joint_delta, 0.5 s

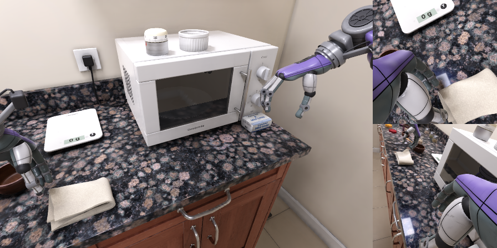R joints 141 81 -105 73 -46 87 129, 446 -430 172, -15 23 -96, 64 77 9, 59, tips 15 9 124, 21 84 125, 4 84 126, -13 84 122. L joints 111 39 -79 89 82 -86 58, 544 129 75, -44 -19 -87, -88 -7 46, 44, tips 15 -17 125, 21 -76 125, 4 -77 125, -13 -77 122. Torso joints 422. Camera 170 -37 411, 75 -35 -56, -42 -91 0

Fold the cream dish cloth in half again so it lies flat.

R500500500500500500500501t500501500i500499500m500500500r500500500 L509463487460501470473499t500500500i500500500m500500500r500500500
